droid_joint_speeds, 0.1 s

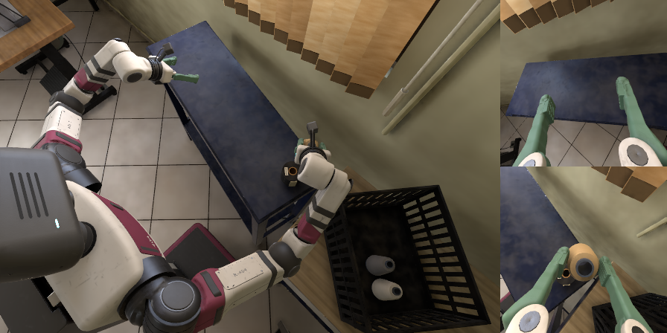R joints 48 26 82 -138 87 -14, 615 -146 1191, 59 35 -73, 51 -86 0, 47. L joints 22 63 104 -128 70 21, 536 355 1189, 76 1 -65, 2 -100 0, 100. Torso joints 909. Camera 240 -269 1915, 26 27 -93, 70 -71 -1

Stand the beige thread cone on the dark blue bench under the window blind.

[0.21, -0.60, -0.56, -0.58, 0.11, -0.30, 0.70, 0.00, 0.00, -0.01, 0.00, 0.00, 0.00, 0.00, 0.000]
